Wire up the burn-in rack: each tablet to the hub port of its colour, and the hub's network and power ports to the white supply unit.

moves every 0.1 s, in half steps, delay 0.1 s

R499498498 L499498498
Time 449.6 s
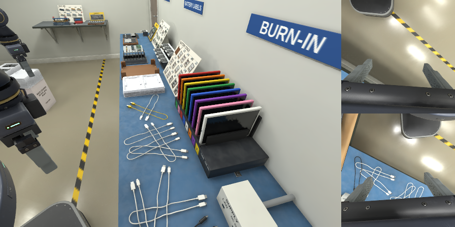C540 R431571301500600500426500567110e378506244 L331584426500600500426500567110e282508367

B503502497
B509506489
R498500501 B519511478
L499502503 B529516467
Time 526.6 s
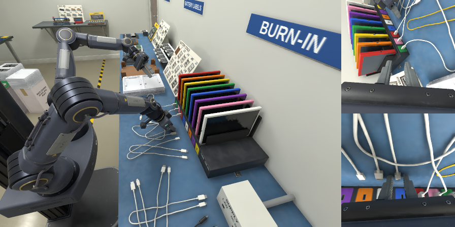C540 R505650400551582526455500589022e442556329 L474606467564558449455582536026e361560479

hold
R499498498500500500493
hold
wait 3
R498498497500500500494
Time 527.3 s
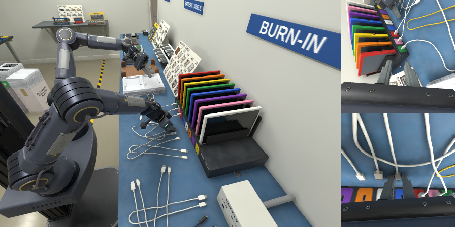C540 R505650400551582526455500589015e443556329 L474606467564558449455582536026e361560479

hold
R499500498500500500496
hold
R499498498500500500496
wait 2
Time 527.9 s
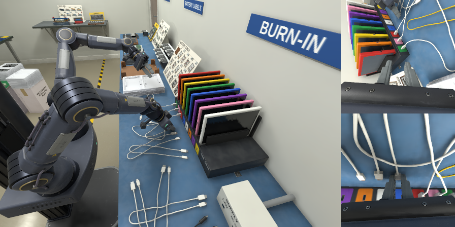C540 R505650400551582526455500589011e443556329 L474606467564558449455582536026e361560479

R498486497
R496472498
R497466499
R498466501503500501500
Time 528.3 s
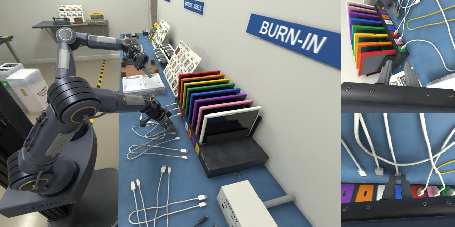C540 R505646400551582526455500589011e442555328 L474606467564558449455582536026e361560479

R498464504507502503500
R497466509510502505500
R495470515514502507500
R495472518520502509500e510506475
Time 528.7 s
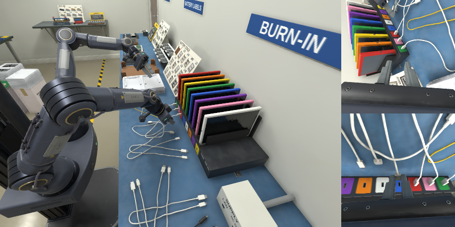C540 R505639401549582529456494589011e440554325 L474606467564558449455582536026e361560479

R494472523525504510500
R493472526528506513500
R492474529530504514500
R492476531533504514500
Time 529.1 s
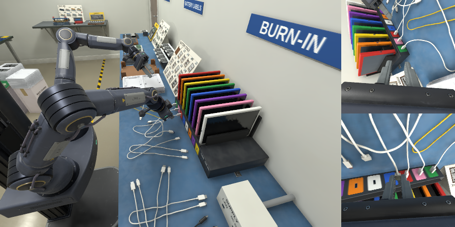C540 R503634407543579543460475588011e442555320 L474606467564558449455582536026e361560479

R493476533534506516500
R493476533536506515500
R492478531535506513500
R492478531534506512500
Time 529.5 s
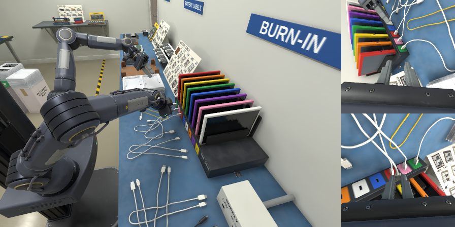C540 R502629414537570560468449580011e445558316 L474606467564558449455582536026e361560479

R492480529531504511500
R493480526529504512500
R496480527531504511500
R495478529530504509500
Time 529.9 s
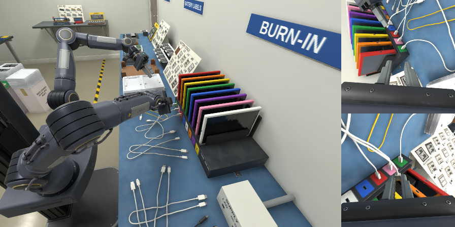C540 R501624421534558574476429567011e448561312 L474606467564558449455582536026e361560479

R495480529530506509500
R496480531533506510500
R497482533533506510500
R499482532533506510500
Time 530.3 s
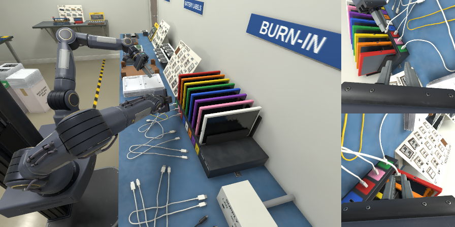C540 R501620429534541585485413547011e453567312 L474606467564558449455582536026e361560479

R499482532533506510500
R501482531531506508500
R501482528530504507500
R502486525528504506500
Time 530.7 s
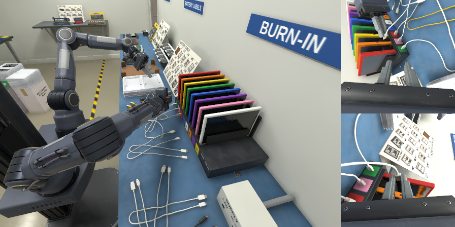C540 R501617436535523591493404526011e458575313 L474606467564558449455582536026e361560479

R507490522525504505500e524540511
R507490522522502505500
R506494517519502504500
R509498513517502504500
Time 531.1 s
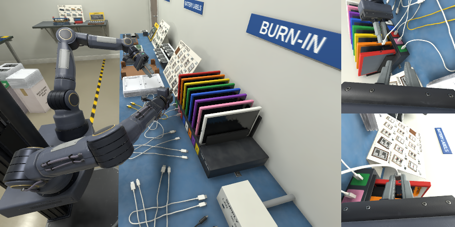C540 R502615440536510593497401512011e462581314 L474606467564558449455582536026e361560479

R516496511514500503500
R523498509511500502500
R522498508508500502500
R518498505508500502500
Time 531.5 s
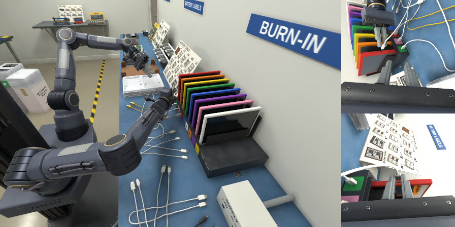C540 R506615443537502593499400503011e466591315 L474606467564558449455582536026e361560479

R510498501
hold
R497498499
hold
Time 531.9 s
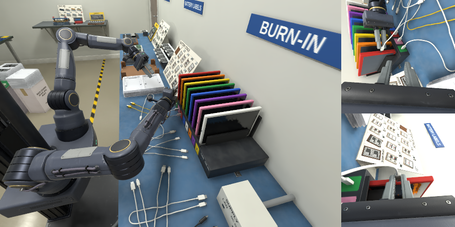C540 R509615444537500593500400500011e468597315 L474606467564558449455582536026e361560479

hold
hold
hold
hold
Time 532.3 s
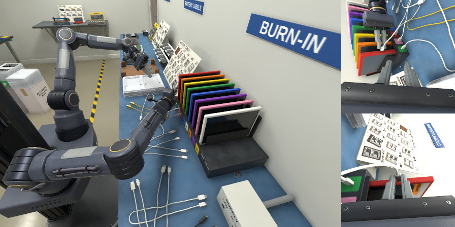C540 R509615444537500593500400500011e468597315 L474606467564558449455582536026e361560479

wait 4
R501498497
hold
R503498498
R504498500
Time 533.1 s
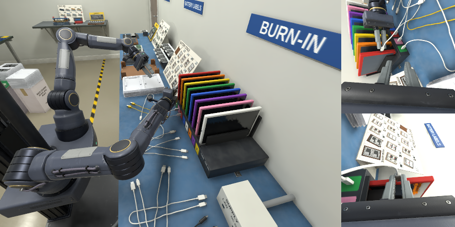C540 R509615444537500593500400500011e468598315 L474606467564558449455582536026e361560479

hold
R503498498
R504496500
R504498500
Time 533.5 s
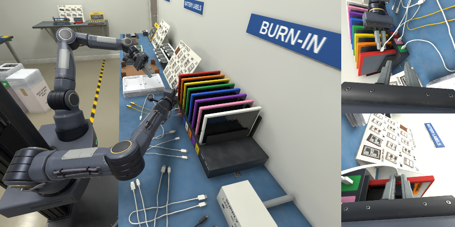C540 R510615444536500593500400500011e468598315 L474606467564558449455582536026e361560479

R504498500
R506498498
R509498499
hold
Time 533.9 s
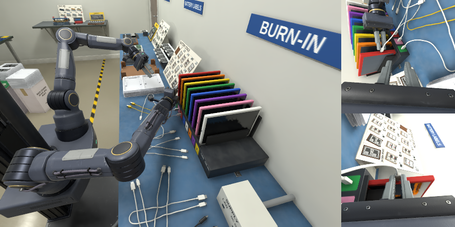C540 R510615444536500593500400500011e468600315 L474606467564558449455582536026e361560479

R512500500
hold
hold
hold
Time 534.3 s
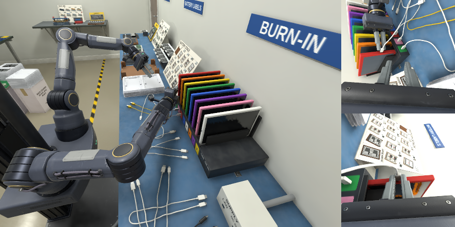C540 R510615445535499594500400499011e469602315 L474606467564558449455582536026e361560479

R511500498
R512500500
R513500499
R514500500
hold
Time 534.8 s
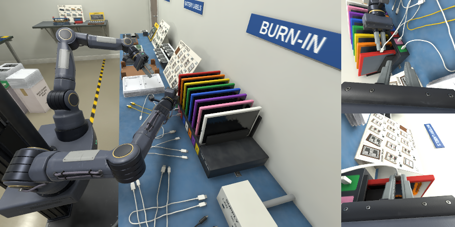C540 R511615445535500594500400500011e469602315 L474606467564558449455582536026e361560479

R512500500
hold
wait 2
R508500497
R505500497
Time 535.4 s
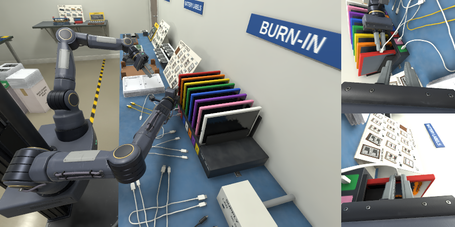C540 R511615445535500594500400500011e469603316 L474606467564558449455582536026e361560479

R502500496
R500500496
hold
hold
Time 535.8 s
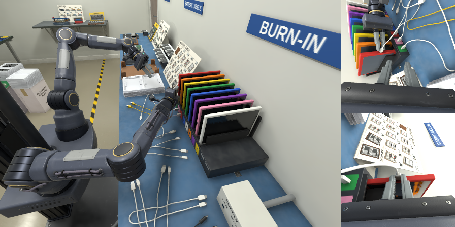C540 R511615445536499593500400499011e469601316 L474606467564558449455582536026e361560479

hold
R498500497
R497500495
R495500496
hold
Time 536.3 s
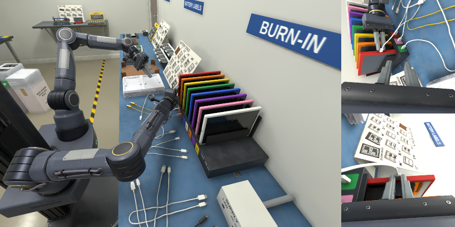C540 R511615444537499593500400499011e469600316 L474606467564558449455582536026e361560479

hold
R496500498
R496500498497500499515
R497500499498500501510
hold
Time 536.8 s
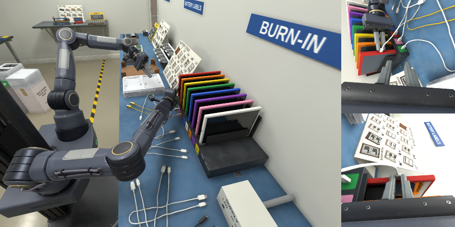C540 R511615444537500593500400500012e468599316 L474606467564558449455582536026e361560479

R498498497500500500500
hold
hold
R496498498
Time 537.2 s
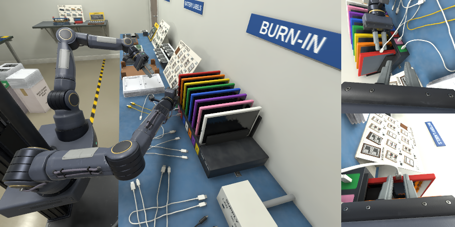C540 R511615444537500593500400500021e468599316 L474606467564558449455582536026e361560479

R491498487
R487498473
R483498459
R480498454
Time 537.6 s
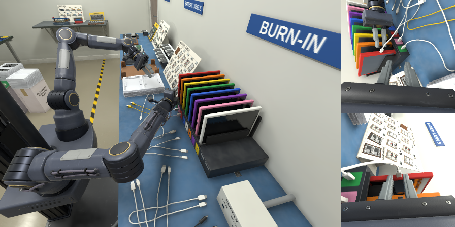C540 R510615441537500593500400500021e468598313 L474606467564558449455582536026e361560479

R484500453
R491500456497500499500
R496502457493498497500
R496502453491498497500
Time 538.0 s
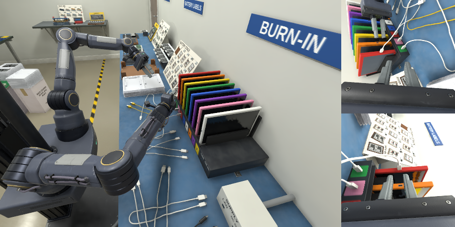C540 R507616430537502593499400503021e465595302 L474606467564558449455582536026e361560479

R496504453486500497500
R496506453483500496500
R497510452481498496500
R498510449478498495500
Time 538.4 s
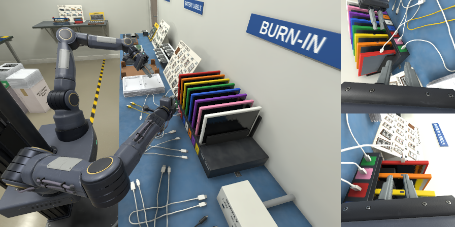C540 R507617421537511592497401513021e462591296 L474606467564558449455582536026e361560479

R498510449474498493500
R501510450471500492500
R501512450471500492500
R503514448470498493500
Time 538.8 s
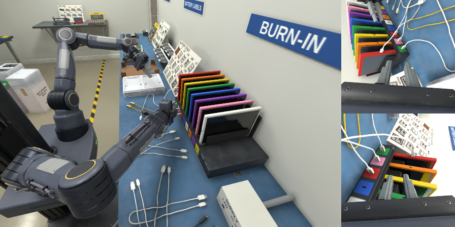C540 R507620410537527589492406532021e457584289 L474606467564558449455582536026e361560479

R503516448469498492500e478480481
R502516451467498490500
R500516455466498491500
R501516457466498491500
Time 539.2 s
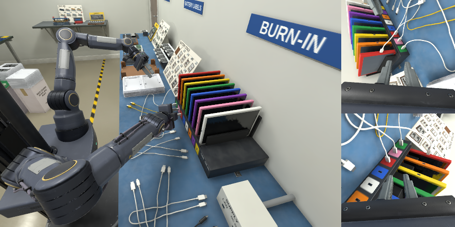C540 R507624400538545581486416553021e451578285 L474606467564558449455582536026e361560479

R502516458466500491500
R501516457466500491500
R498514461466498491500
R500516462466498491500
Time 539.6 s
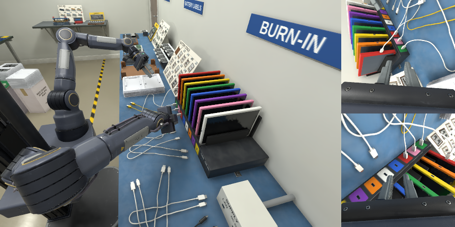C540 R508627390541561567480434572021e446569286 L474606467564558449455582536026e361560479

R500516467466500491500
R500516471469500492500
R500516474469500492500
R500516478471500492500e497486525
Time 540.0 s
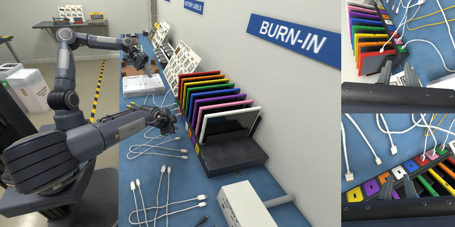C540 R508631384545573551476455586021e442563291 L474606467564558449455582536026e361560479

R499516484473500491500
R499516487474500493500 L499498498
R498512494477500494500
R498512497478500492500
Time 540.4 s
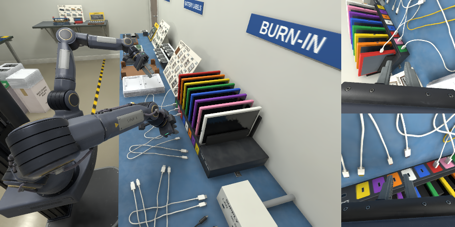C540 R508635381549579536474474593021e442559296 L474606467564558449455582536026e361560479

R499516498480500494500
R499518498478500495500
R499518498480500494500
R497514499481500493500
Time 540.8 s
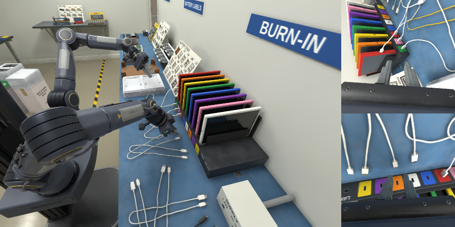C540 R509639381553582522472492596021e443558305 L474606467564558449455582536026e361560479

R497510499486500497500
R499506498492500498500
R499502498496500498500
hold
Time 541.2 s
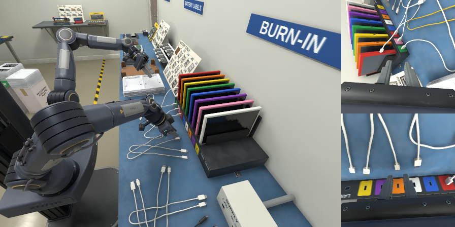C540 R508641381555582516472500596021e444559308 L474606467564558449455582536026e361560479

hold
hold
R506512498500498500500
R514524500
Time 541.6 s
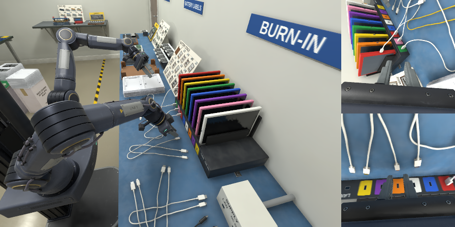C540 R508641381555582516472500596021e444558308 L474606467564558449455582536026e361560479

R514530500500496500500e523522499
R509528499
R503520498
R499514498
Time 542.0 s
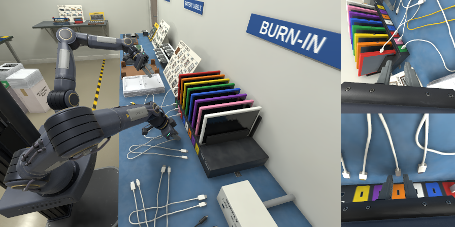C540 R511648381555582517470500595021e449563309 L474606467564558449455582536026e361560479

R497510499
R498506497
hold
hold
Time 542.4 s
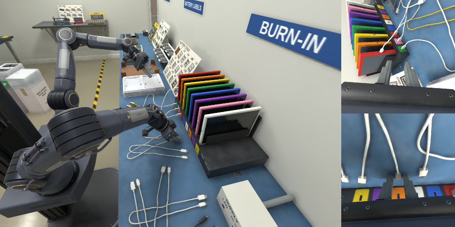C540 R511650381555582517470500595021e449563309 L474606467564558449455582536026e361560479

R497498499501498502493
hold
R500498500500500500500
hold
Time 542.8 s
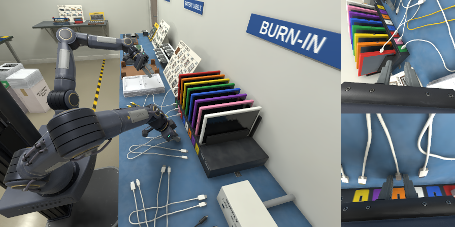C540 R511649381554582517469500595015e449563309 L474606467564558449455582536026e361560479

R499500498500500500494
hold
R498500497500500500496
hold
R499500498500500500496
hold
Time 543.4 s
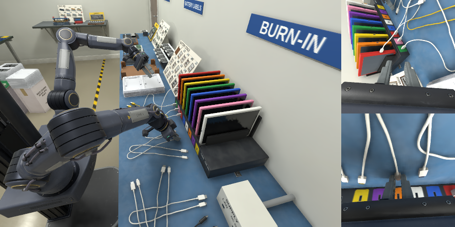C540 R511649381554582518469500595011e449563309 L474606467564558449455582536026e361560479

hold
R499488498
R499474498
R500464500
R498462501502500499500
R499462506506500501500
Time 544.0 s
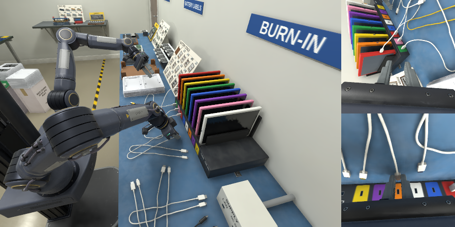C540 R511645381554582517469500595011e448562308 L474606467564558449455582536026e361560479

R498466511511502502500
R495468515517502504500
R492470522520500506500
R490474525524500508500
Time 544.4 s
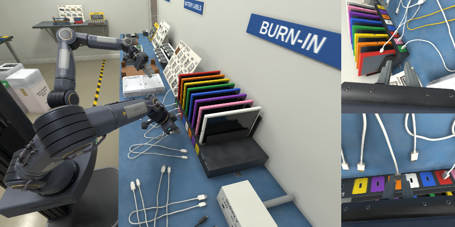C540 R511638384553582523470492595011e446560306 L474606467564558449455582536026e361560479

R491474530530502509500
R490474533533502510500
R489476535534502509500e508518476
R490478537535502511500
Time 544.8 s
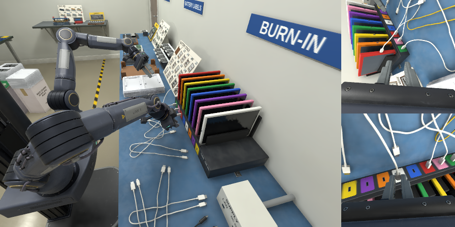C540 R509633390548579539472471592011e445561302 L474606467564558449455582536026e361560479

R489478538535502511500
R489478538535502511500
R486478537534502509500
R487480532533500507500
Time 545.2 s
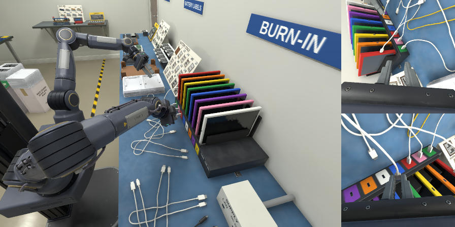C540 R507628399543569558477446581011e447564298 L474606467564558449455582536026e361560479

R487480532531500508500
R490480533530502509500
R491480534531502508500
R492480536531502508500
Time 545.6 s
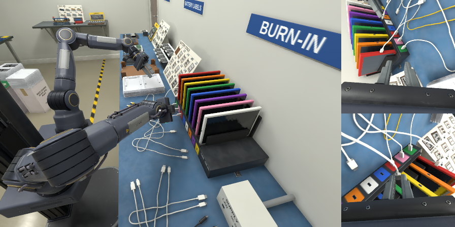C540 R505624406540557572482428567011e449567296 L474606467564558449455582536026e361560479

R495482537531502508500
R498480537533502507500
R499482536533502507500
R499484536533502507500
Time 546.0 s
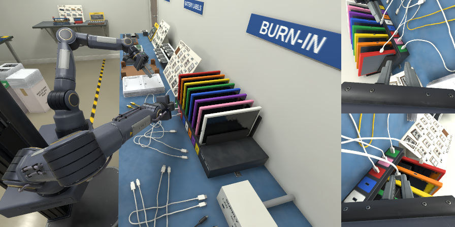C540 R504620415538541583488413548011e452570298 L474606467564558449455582536026e361560479

R499484536530502507500
R500486533528502506500e516514525
R501488531528502506500
R501490528528500506500
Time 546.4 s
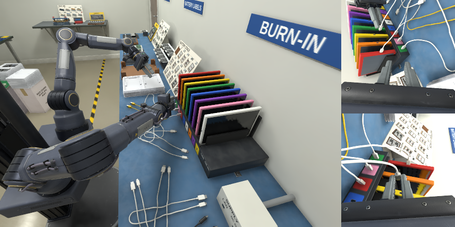C540 R505617423537523590494404527011e455573303 L474606467564558449455582536026e361560479

R505492523523500506500e522530516
R509494518519502504500
R510494515516502502500
R516498514514500503500
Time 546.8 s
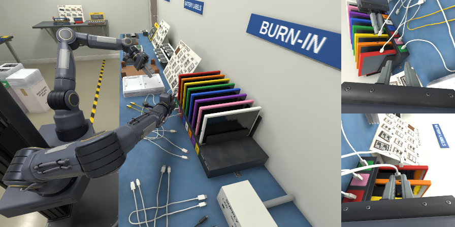C540 R506615428537509592498401510011e459578306 L474606467564558449455582536026e361560479

R523496509511500502500
R522498508508500502500
R518496505507500500500
hold
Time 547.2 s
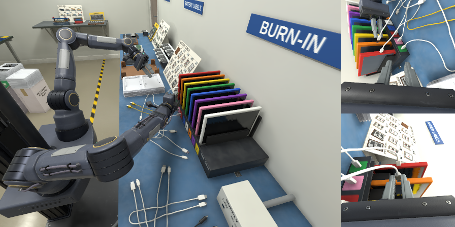C540 R510615431537502593500400502011e463586308 L474606467564558449455582536026e361560479

R502498499
hold
hold
hold
